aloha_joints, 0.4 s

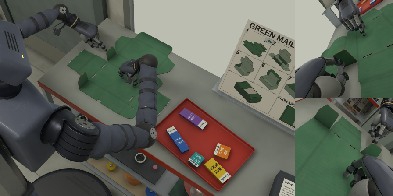R joints 41 15 -42 75 65 -76 -54, 546 -26 17, 1 0 -100, 7 100 0, 34, tips 15 14 125, 14 83 125, 6 43 75, -10 40 66, -22 39 59. L joints 45 37 -45 61 103 -64 -75, 607 223 27, 8 -23 -97, -30 92 -24, 0, tips 33 -78 95, 29 -109 122, 5 -40 64, -10 -38 59, -22 -37 54. Torso joints 735. Base. Camera -230 -676 1370, 46 32 -83, 58 -81 1
[0.785, 0.648, -0.782, 1.058, 1.793, -1.111, -1.313, 0.00, 0.033, -0.078, 0.095, 0.029, -0.109, 0.122, 0.005, -0.040, 0.064, -0.010, -0.038, 0.059, -0.022, -0.037, 0.054, 0.713, 0.253, -0.731, 1.301, 1.128, -1.320, -0.934, 0.35, 0.015, 0.014, 0.125, 0.014, 0.083, 0.125, 0.006, 0.043, 0.075, -0.010, 0.040, 0.066, -0.022, 0.039, 0.059, 0.735, 0.000, 0.000, 0.000]

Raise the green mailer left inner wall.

[0.752, 0.716, -0.796, 1.195, 1.743, -1.042, -1.150, 0.00, 0.033, -0.079, 0.095, 0.029, -0.110, 0.122, 0.005, -0.040, 0.065, -0.010, -0.038, 0.059, -0.022, -0.037, 0.055, 0.692, 0.248, -0.731, 1.264, 1.132, -1.295, -0.967, 0.09, 0.016, 0.030, 0.122, 0.016, 0.065, 0.123, 0.006, 0.044, 0.070, -0.010, 0.040, 0.062, -0.020, 0.039, 0.055, 0.734, 0.000, 0.000, 0.000]
